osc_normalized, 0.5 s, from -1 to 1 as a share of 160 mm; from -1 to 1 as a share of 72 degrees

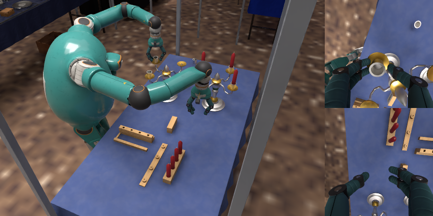R 498 -412 1011, 0 0 -100, -87 49 0, 43, tips 0 -31 145, 12 30 147, -12 30 146. L 423 153 984, 0 0 -100, 95 -32 0, 37, tips 0 28 145, 12 -27 147, -12 -27 147. Base. Camera 98 -1309 1883, 18 73 -66, 97 -25 -2

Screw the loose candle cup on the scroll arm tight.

[0.000, 0.000, 0.000, 0.000, 0.000, 0.000, 0.30, 0.000, 0.000, 0.000, 0.000, 0.000, 0.000, 0.000, 0.000, 0.000, 0.000, 0.008, -0.003, 0.000, 0.000, 0.463, 0.56, 0.000, -0.024, 0.000, 0.000, 0.038, 0.000, 0.000, 0.031, 0.000, 0.000, 0.000, 0.000]
